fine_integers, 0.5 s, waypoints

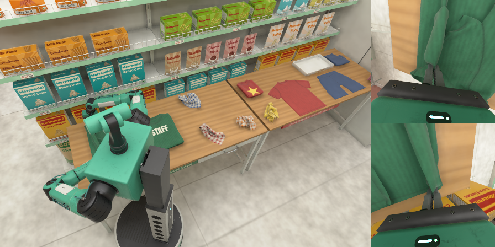R 639 -482 853, 29 17 -94, 72 61 33, 4. L 278 -112 873, 27 22 -94, -72 -60 -34, 5. Base. Camera -352 520 2359, 12 -62 -77, -97 -24 4
63949,-48208,85265,12371,26415,4213,432,27825,-11198,87307,-25498,11984,-2149,514,0,0,0

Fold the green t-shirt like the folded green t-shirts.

62280,-49850,83208,12039,25938,5372,0,25305,-13695,83700,-24811,11765,-2590,409,1,0,0
